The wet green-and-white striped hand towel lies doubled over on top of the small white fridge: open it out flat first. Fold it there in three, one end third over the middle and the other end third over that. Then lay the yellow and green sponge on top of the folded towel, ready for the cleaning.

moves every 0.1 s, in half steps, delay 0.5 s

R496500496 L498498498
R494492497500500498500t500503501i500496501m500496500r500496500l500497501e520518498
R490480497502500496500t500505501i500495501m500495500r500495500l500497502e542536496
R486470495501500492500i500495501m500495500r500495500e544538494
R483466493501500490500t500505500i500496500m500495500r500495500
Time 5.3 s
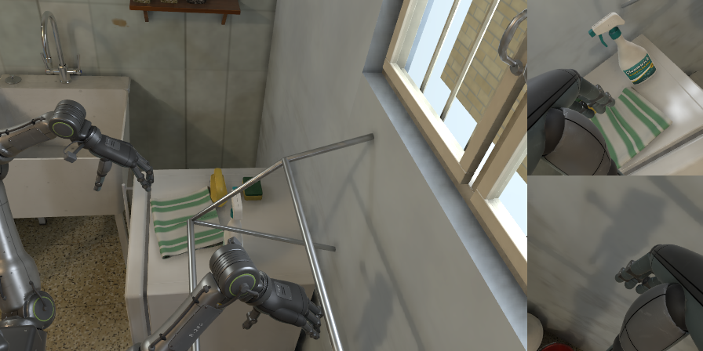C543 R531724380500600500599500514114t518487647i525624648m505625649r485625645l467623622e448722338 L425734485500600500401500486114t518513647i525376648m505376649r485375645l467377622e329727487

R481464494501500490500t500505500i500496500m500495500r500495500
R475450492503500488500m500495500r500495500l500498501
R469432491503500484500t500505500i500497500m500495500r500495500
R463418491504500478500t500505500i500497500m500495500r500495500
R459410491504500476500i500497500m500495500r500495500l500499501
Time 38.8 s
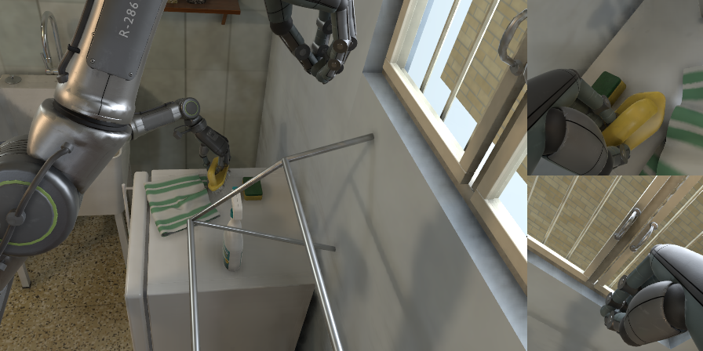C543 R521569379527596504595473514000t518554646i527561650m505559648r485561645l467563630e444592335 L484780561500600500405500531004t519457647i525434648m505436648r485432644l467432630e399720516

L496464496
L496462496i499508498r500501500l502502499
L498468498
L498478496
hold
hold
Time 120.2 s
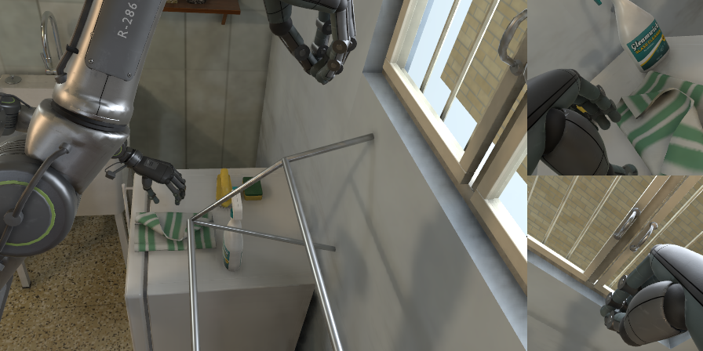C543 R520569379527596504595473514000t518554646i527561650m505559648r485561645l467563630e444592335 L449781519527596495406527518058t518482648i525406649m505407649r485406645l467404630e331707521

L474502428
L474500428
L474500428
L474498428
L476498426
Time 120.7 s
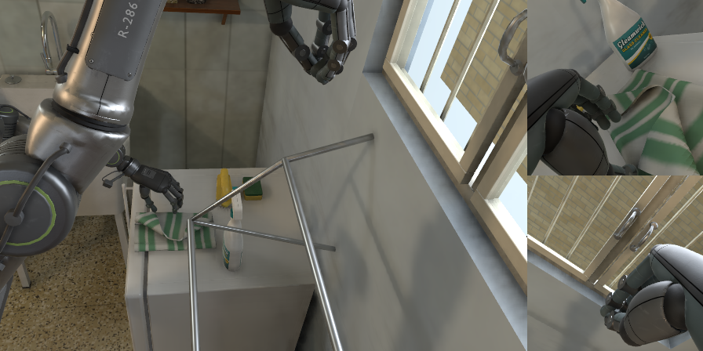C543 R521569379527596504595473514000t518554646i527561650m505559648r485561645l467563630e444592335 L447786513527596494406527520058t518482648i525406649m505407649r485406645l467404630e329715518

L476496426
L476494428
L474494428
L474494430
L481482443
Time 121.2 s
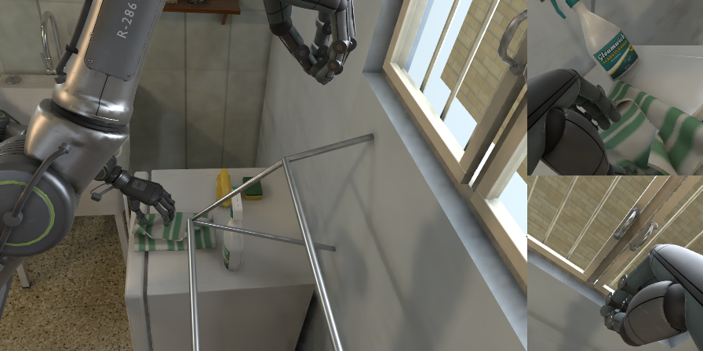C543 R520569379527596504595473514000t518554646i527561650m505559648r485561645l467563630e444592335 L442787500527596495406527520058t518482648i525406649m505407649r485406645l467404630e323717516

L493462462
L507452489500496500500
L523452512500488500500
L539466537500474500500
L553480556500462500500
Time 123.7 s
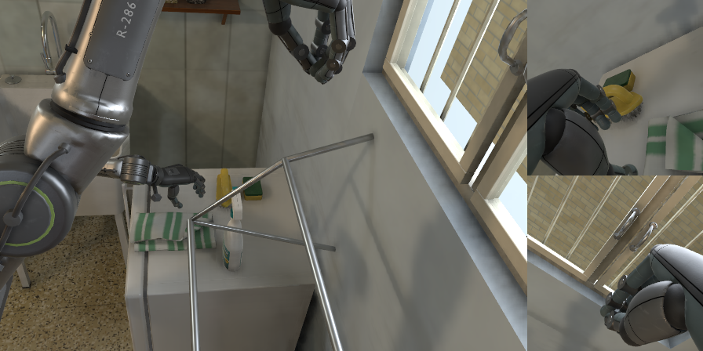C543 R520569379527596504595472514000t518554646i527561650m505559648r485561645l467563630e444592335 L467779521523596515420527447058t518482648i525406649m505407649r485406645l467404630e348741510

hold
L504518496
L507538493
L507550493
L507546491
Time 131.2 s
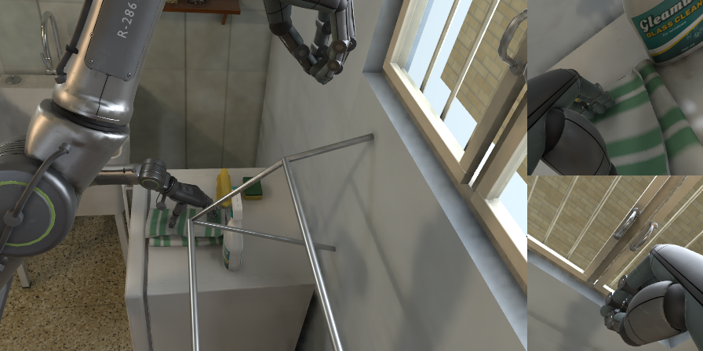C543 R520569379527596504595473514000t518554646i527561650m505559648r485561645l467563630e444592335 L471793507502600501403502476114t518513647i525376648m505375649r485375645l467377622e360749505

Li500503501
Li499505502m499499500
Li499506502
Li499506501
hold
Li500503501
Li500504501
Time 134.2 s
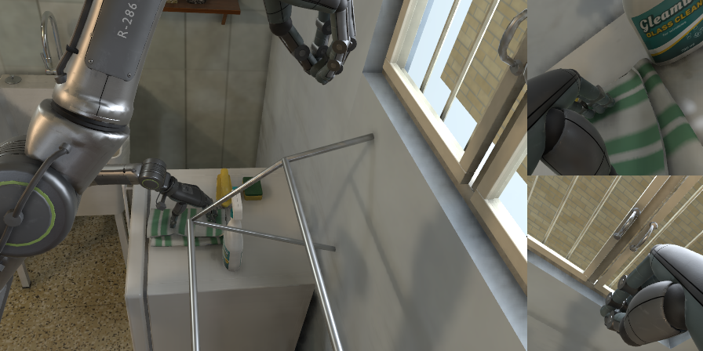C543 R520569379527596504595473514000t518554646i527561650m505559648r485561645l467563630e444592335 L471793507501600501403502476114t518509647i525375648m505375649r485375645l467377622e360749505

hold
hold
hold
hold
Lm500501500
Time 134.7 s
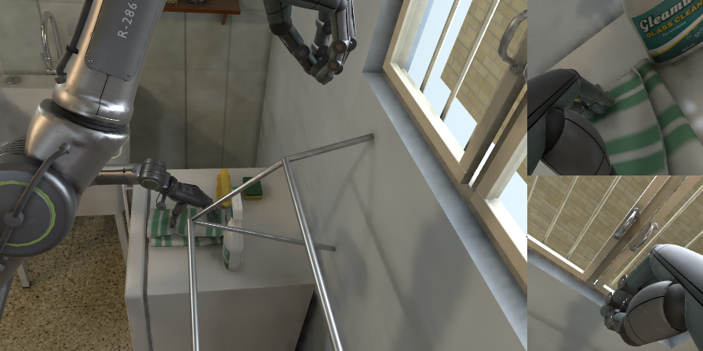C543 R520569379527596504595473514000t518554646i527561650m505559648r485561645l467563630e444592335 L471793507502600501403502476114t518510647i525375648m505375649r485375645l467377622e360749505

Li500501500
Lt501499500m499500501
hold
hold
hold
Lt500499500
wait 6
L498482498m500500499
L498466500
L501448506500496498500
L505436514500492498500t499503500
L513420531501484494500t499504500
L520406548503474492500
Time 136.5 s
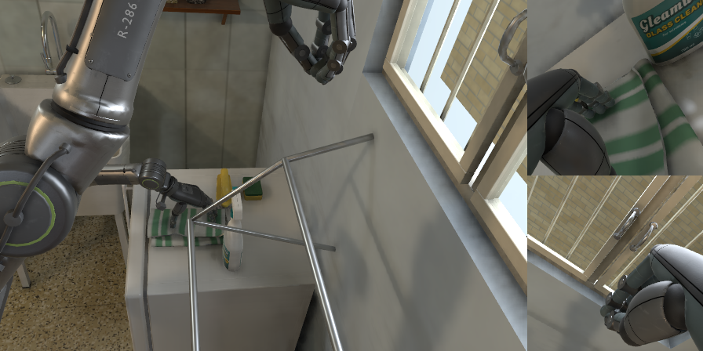C543 R520569379527596504595473514000t518554646i527561650m505559648r485561645l467563630e444592335 L471793507501600501403502476114t519509647i525376648m505375649r485375645l467377622e360749505

L529402564505466488500
L538408569505462488500
L548426572505460490500
L558442573505456494500
L569460576504452496500
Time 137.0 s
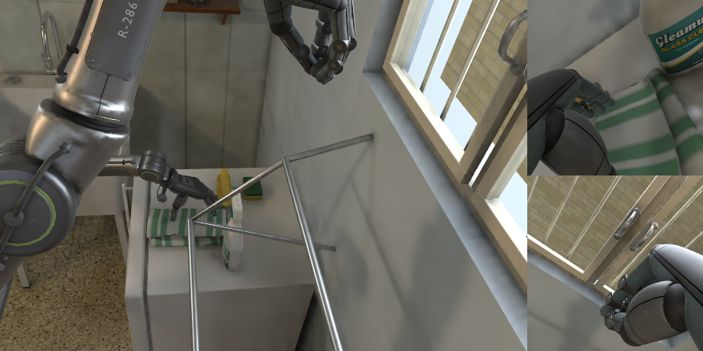C543 R520569379527596504595473514000t518554646i527561650m505559648r485561645l467563630e444592335 L472784509503600501404503472114t518511647i525376648m505375649r485375645l467377622e361743510

L577474578504450498500
L579480580504450498500
L581484579504450498500
L579488576506450497500
L578496572506450497500
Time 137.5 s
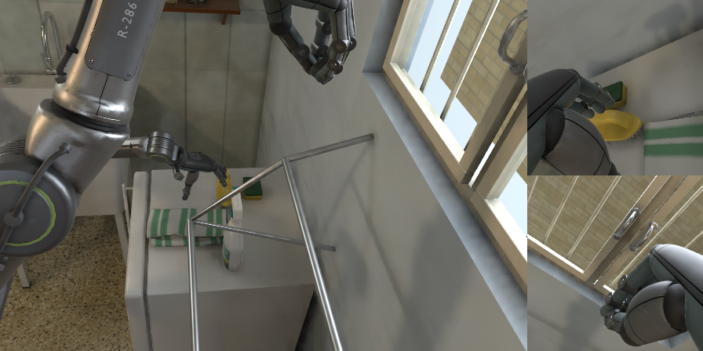C543 R520569379527596504595472514000t518554646i527561650m505559648r485561645l467563630e444592335 L481767524509599505415510449114t518513647i525376648m505375649r485375645l467377622e369734516

L577508562504450500500
L577520554500450502500
L576530540498452502500
L573536532498454502500
L564538523498460502500
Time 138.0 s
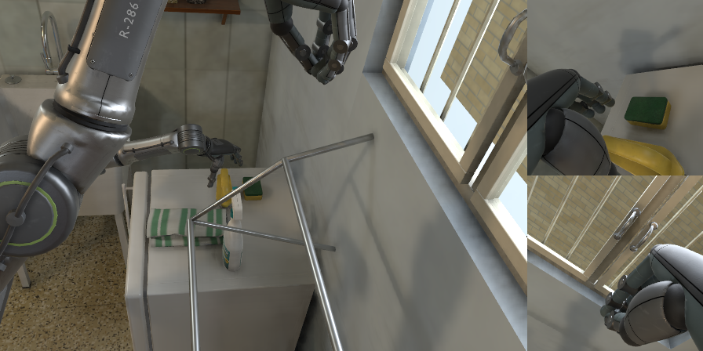C543 R521569379527596504595472514000t518554646i527561650m505559648r485561645l467563630e444592335 L497763540508599509437512423114t518513647i525376648m505375648r485375645l467377622e392737510

L556534517500464502500
L547532514500468502500
L537524509500474500500
hold
hold
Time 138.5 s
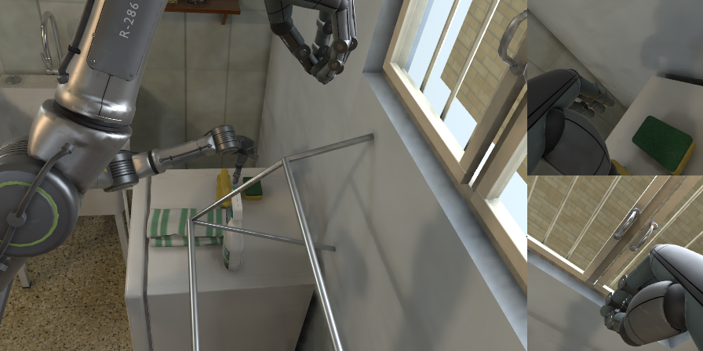C543 R521569379527596504595472514000t518554646i527561650m505559648r485561645l467563630e444592335 L512767552504599509467510406114t518513647i525376648m505375648r485375645l467377622e419734498

hold
hold
hold
hold
hold
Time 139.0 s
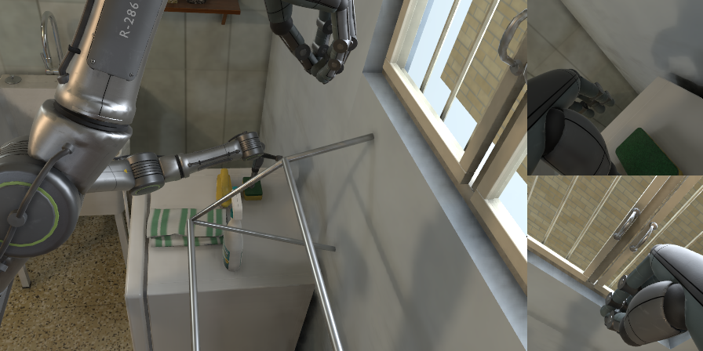C543 R521569379527596504595472514000t518554646i527561650m505559648r485561645l467563630e444592335 L522773556501600508488508401114t518513647i525376648m505375648r485375645l467377622e437725489

L498496496
hold
L496494496
hold
hold
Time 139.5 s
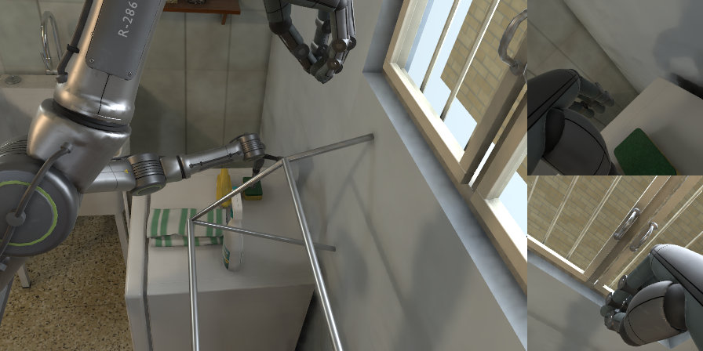C543 R520569379527596504595472514000t518554646i527561650m505559648r485561645l467563630e444592335 L522774556501600508488509401114t518513647i525376648m505375648r485375645l467377622e438725489

hold
hold
hold
L498496496
hold
hold
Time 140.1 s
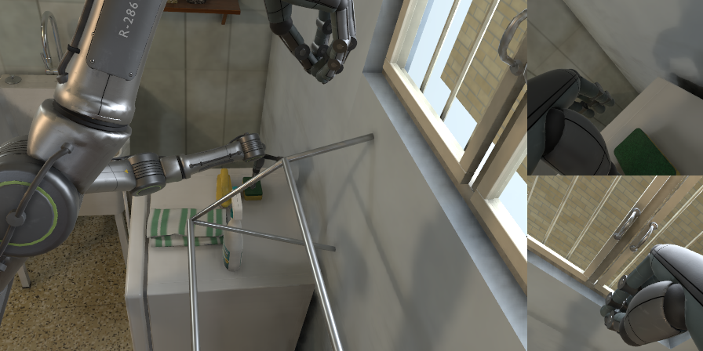C543 R521569379527596504595473514000t518554646i527561650m505559648r485561645l467563630e444592335 L522773556501600508488509401114t518513647i525376648m505375648r485375645l467377622e438725489

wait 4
L492532499
L490564499
L488584497
L492578497
L494566497
L494554497
L494536497
hold
hold
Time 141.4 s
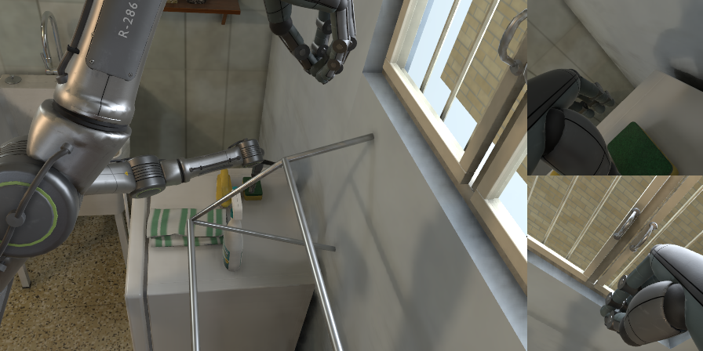C543 R520569379527596504595472514000t518554646i527561650m505559648r485561645l467563630e444592335 L521781556501600508488508401114t518513647i525376648m505375648r485375645l467377622e438727487

L496496496
hold
hold
Lt500494501i500505501m500503500r500502500l500501501
Lt500491501i500509501m500506500r500505500l500503502
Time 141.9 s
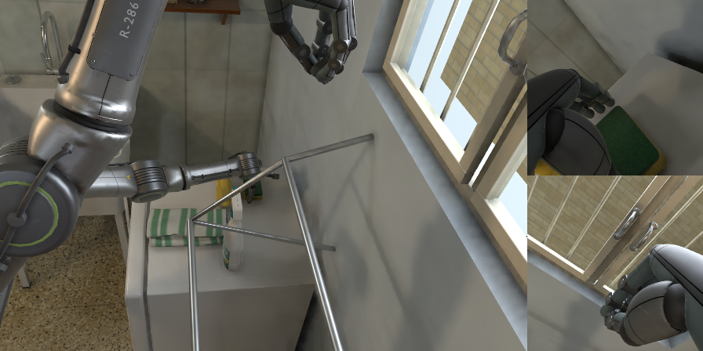C543 R521569379527596504595473514000t518554646i527561650m505559648r485561645l467563630e444592335 L521792556501600508488508401114t518513647i525376648m505375648r485375645l467377622e440727484

Lt500489501i500511501m500509501r500508500l500506503
Lt500489500i500511500m500511500r500510499l500507504
Lt500489500i500510500m500511500r500511500l500508504
Lt500490500i500505500m500511500r500511500l500507503
Lt500494500i500506500m500505500r500505500l500509503
Lt500494500i500506500m500505500r500504500l500503501
Li500506500m500504500r500504500l500503501
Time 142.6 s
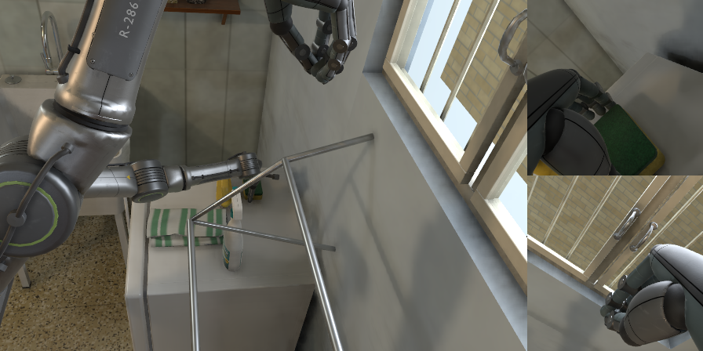C543 R521569379527596504595473514000t518554646i527561650m505559648r485561645l467563630e444592335 L521793556501600508488509401103t518504648i525385649m505381649r485380645l467381624e440727484

Li500502500m500501500r500506500l500503500
Lt501490500i500504500m500502500r500506500l500505501
Lt501489501i500505501m500502500
Li500506501m500503500
Lt500491500i500506501m500503500r500502500l500501500
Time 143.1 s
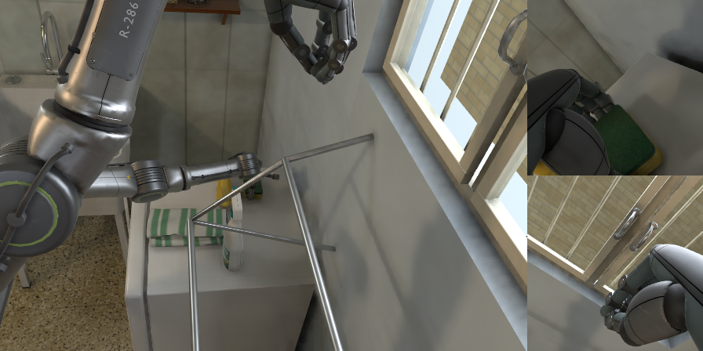C543 R521569379527596504595473514000t518554646i527561650m505559648r485561645l467563630e444592335 L521793556501600508488509401085t518496648i525392649m505393649r485392645l467393630e440727484

L496494496m500503500r500502500
L496482496
L496468496t500493500i500505500m500503500r500502500l500501500
L496446494t500494500r500502500
L494430495t500495500i500504500r500502500l500501500
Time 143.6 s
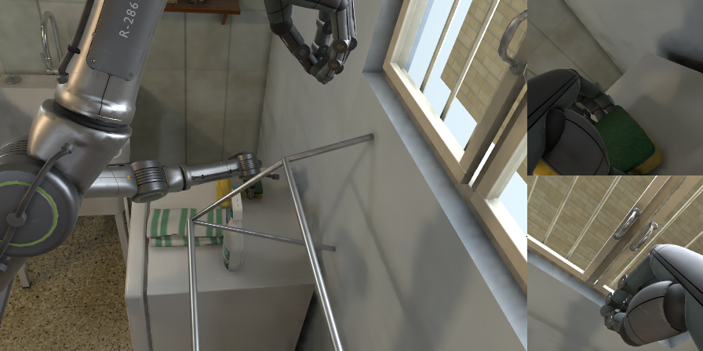C543 R521569379527596504595473514000t518554646i527561650m505559648r485561645l467563630e444592335 L521793556501600508488509401078t518491648i525395649m505395649r485399645l467397630e440727484

L494418495t500496500i500503500r500502500l500501500
L496414496t500497500i500502500
L498432498t500498500m500501500
L498458498i500502500
L498482496
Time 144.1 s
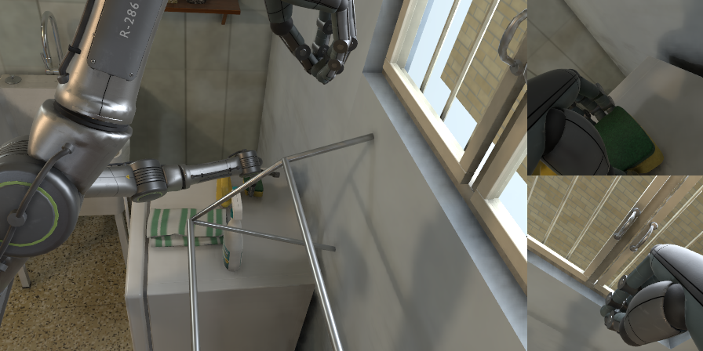C543 R521569379527596504595473514000t518554646i527561650m505559648r485561645l467563630e444592335 L521789556501600509488509401075t518489648i525397649m505396649r485400645l467399630e439728485

Lt500493500i500504500m500502500
Lt500491500
Li500505500
Li500504500
Lt500495500i500503500
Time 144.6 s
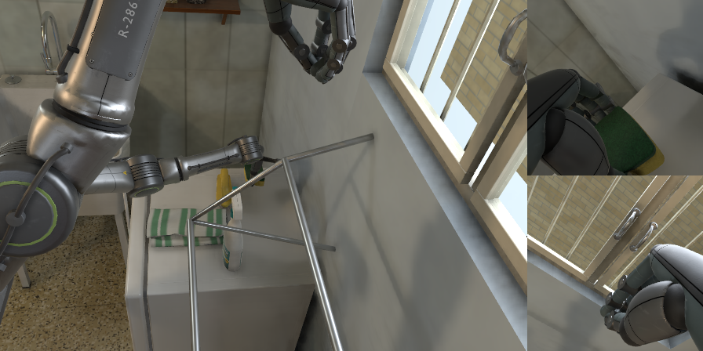C543 R520569379527596504595473514000t518554646i527561650m505559648r485561645l467563630e444592335 L521775556502600509488509401078t518492648i525396649m505397649r485401645l467400630e436727489

L496494498t500496500i500502500
Lt500497500m500501500r500502500
Lt500497500i500502500
Lt500497500i500502500
hold
Lt500494500i500503500
Lt501493500m500502500
L494486495500506500500t501492500i500504500
L485462489502516500500
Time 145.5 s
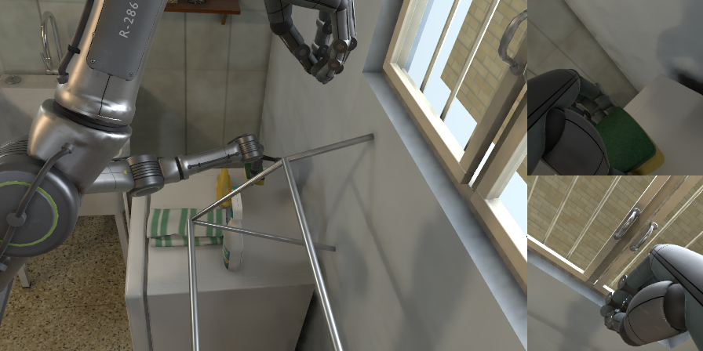C543 R521569379527596504595473514000t518554646i527561650m505559648r485561645l467563630e444592335 L521775556501600508488509401078t518492648i525396649m505397649r485401645l467400630e436726489

L475440484502526500500t500495500i500503500m500501500
L462428477502536500500t500496500i500502500
L451428466502542500500t500497500
L438444455500548500500
L429464444500550500500i500502500
L420482437498552502500
L416492433498552502500
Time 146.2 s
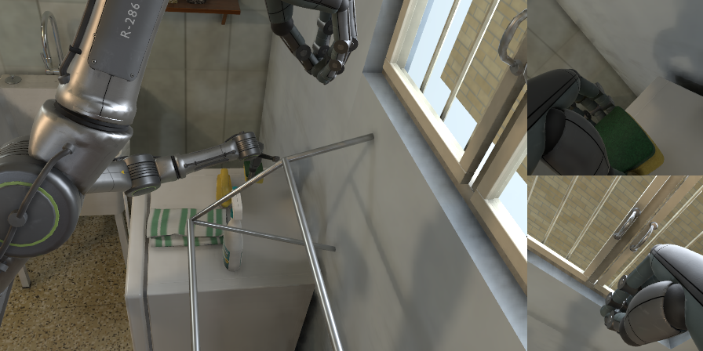C543 R521569379527596504595473514000t518554646i527561650m505559648r485561645l467563630e444592335 L519771555502600509482510402077t518491648i525396649m505397649r485402645l467400630e432729492

L414496433496552502500t500494500i500503500
L414498433496550502500
L416498433496550502500
L418498433496550500500
L420500431496552500500t500495501
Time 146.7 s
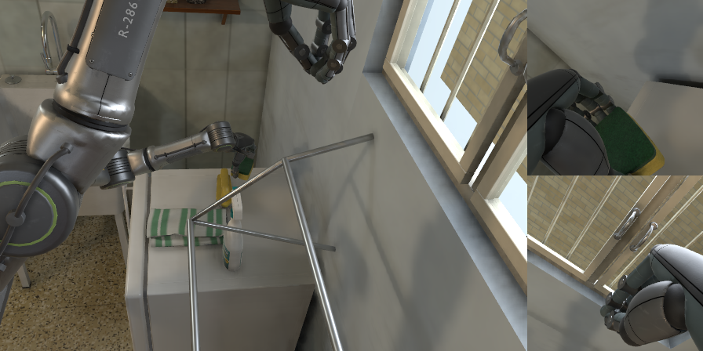C543 R520569379527596504595473514000t518554646i527561650m505559648r485561645l467563630e444592335 L508761547505599510453511413079t518493648i525395649m505397649r485402645l467400630e410735503

L422502428496552502500t500496501
L426512428496552502500t500496500
L430522430496550502500t500492500i500504501
L436540431496550502500t500488500i500506501m500503500
L442556431496550504500
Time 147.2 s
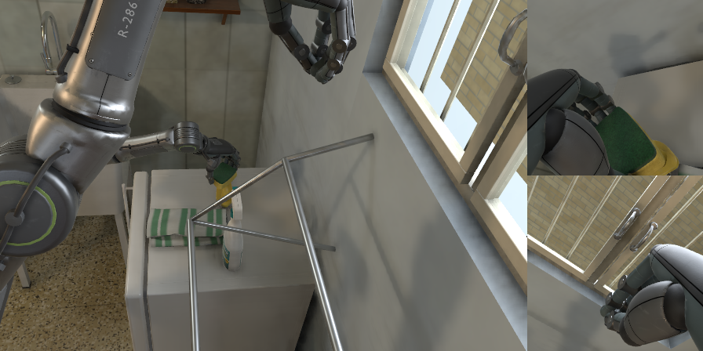C543 R520569379527596504595473514000t518554646i527561650m505559648r485561645l467563630e444592335 L492761534507599508425510434078t518493648i525396649m505397649r485402645l467400630e385734513

L446568430496550504500i500505500
L450576430496550504500t500493500
L457574439496544504500t500495500i500502500m500501500
L466566453498534502500t500497500
L477556470498522502500t500498500i500501500
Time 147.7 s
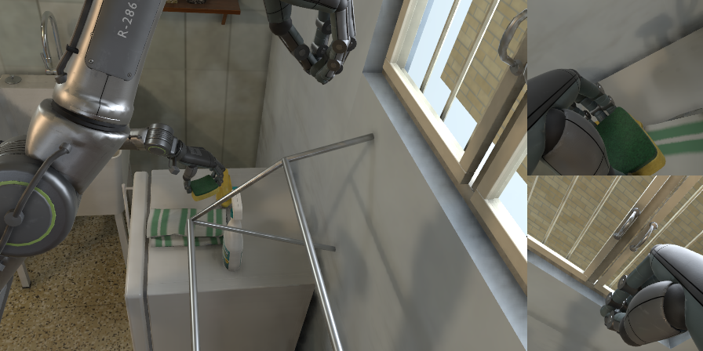C543 R520569379527596504595473514000t518554646i527561650m505559648r485561645l467563630e444592335 L478764520508600504407509464077t518492648i525396649m505397649r485402645l467400630e364727519

L487548483
L493542493t501495500
L498540498t501491500i500504500
L500530500t501489500i500505500m500502500
hold
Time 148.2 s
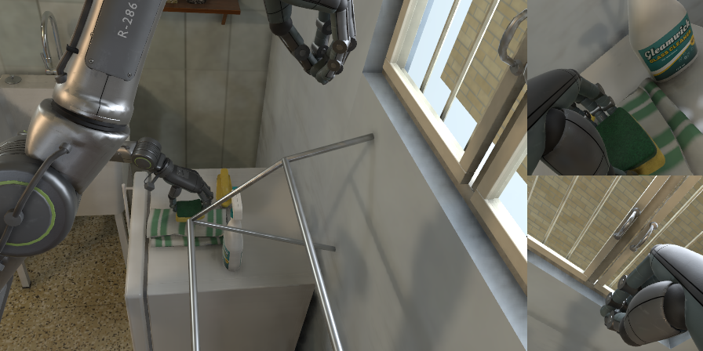C543 R520569379527596504595473514000t518554646i527561650m505559648r485561645l467563630e444592335 L468778508506600501400506495075t518490648i525397650m505398649r485402645l467400630e355732516

Lt500493500
Lt500496500i500503500m500501500
Lt500497500i500502500
Lt500498500
Li500502500
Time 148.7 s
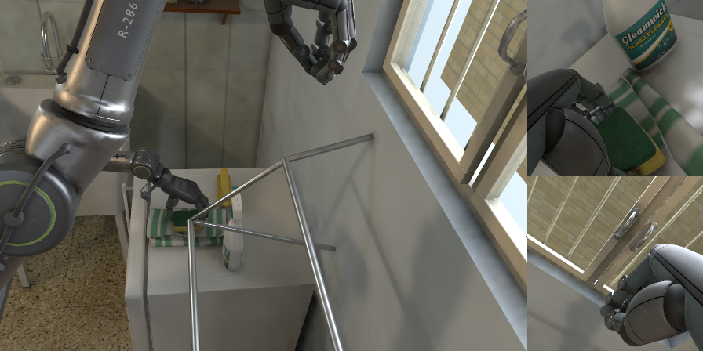C543 R521569379527596504595473514000t518554646i527561650m505559648r485561645l467563630e444592335 L467788506505600500400505500075t518490648i525397649m505397649r485402645l467400630e353739512

Lt500496500
L500500498t500493500i500504500
Lt500491500i500505500m500502500
Lt500490500m500502499
Lt500492500
Lt500494500i500503500
Lt500496500i500502500m500501500
Lt500497500
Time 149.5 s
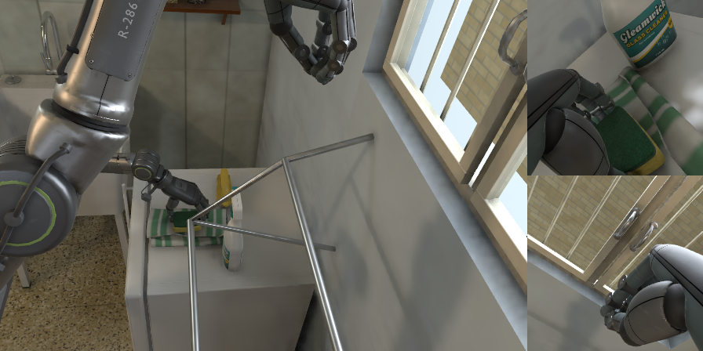C543 R521569379527596504595473514000t518554646i527561650m505559648r485561645l467563630e444592335 L467789506505600500400505500077t518492648i525396649m505397650r485402645l467400630e353740511

Lt500497500i500501500m500500501r501500500l500499500
Lt500504501i500495501m500494501r500492501l500492498
Lt500515500i499489501m500484500r500481500l500486496
Lt500516499i500482499m500480499r500476499l500479492
Lt500516497i500486498
Lt500509498r500491499
Lt500504499m500498500r500497500
hold
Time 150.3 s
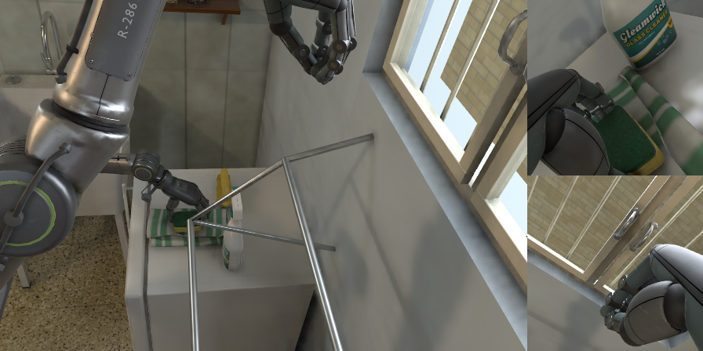C543 R520569379527596504595473514000t518554646i527561650m505559648r485561645l467563630e444592335 L467789506505600500400505500085t518496649i525392650m505394650r485397646l467395629e354740511

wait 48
L498492498
L498478498
L498460496
L498438496
L498420498
L500408502
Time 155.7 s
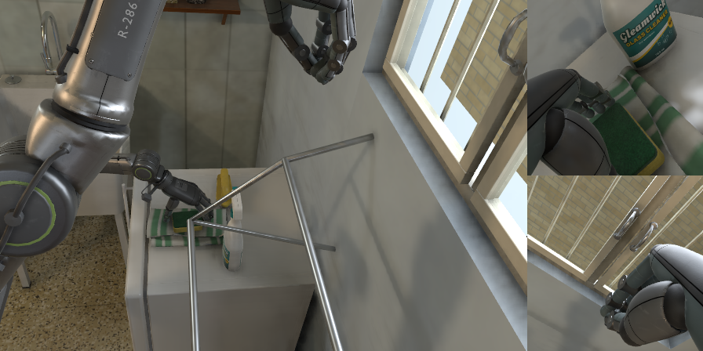C543 R520569379527596504595473514000t518554646i527561650m505559648r485561645l467563630e444592335 L467789506505600500400505500114t518513647i525376648m505375649r485375645l467377622e354741511

L499402512
L497404534
L491408559
L487414581500500502500
L482418594
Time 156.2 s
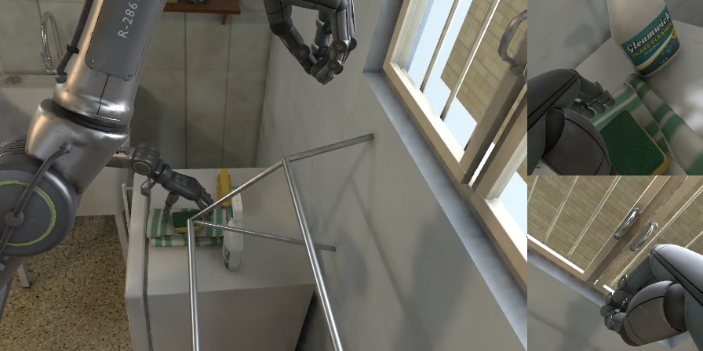C543 R520569379527596504595473514000t518554646i527561650m505559648r485561645l467563630e444592335 L467781506505600500400505500114t518513647i525376648m505375649r485375645l467377622e354734515

L479420602
L480428598500498502500
L486448569
hold
hold
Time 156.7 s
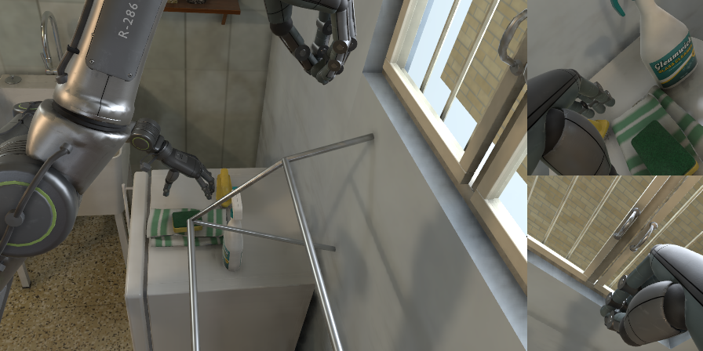C543 R521569379527596504595473514000t518554646i527561650m505559648r485561645l467563630e444592335 L466763514505600500400505500114t518513647i525376648m505375649r485375645l467377622e353711525

L498494500
hold
hold
hold
hold
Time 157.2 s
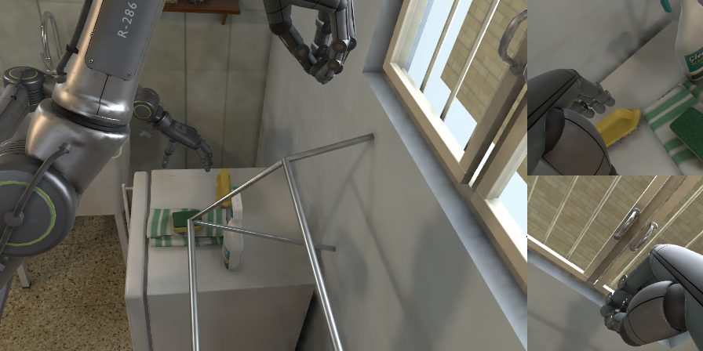C543 R520569379527596504595472514000t518554646i527561650m505559648r485561645l467563630e445592335 L464751531503600500400503500114t518513647i525376648m505375649r485375645l467377622e351690529

hold
hold
hold
hold
hold
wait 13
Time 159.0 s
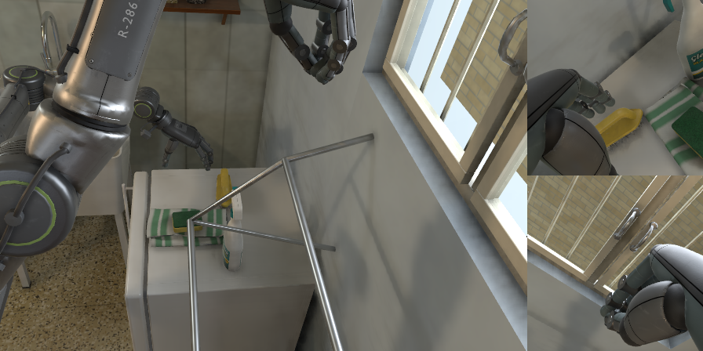C543 R521569379527596504595473514000t518554646i527561650m505559648r485561645l467563630e444592335 L464751531503600500400503499114t518513647i525376648m505375649r485375645l467377622e351689529

hold
hold
hold
hold
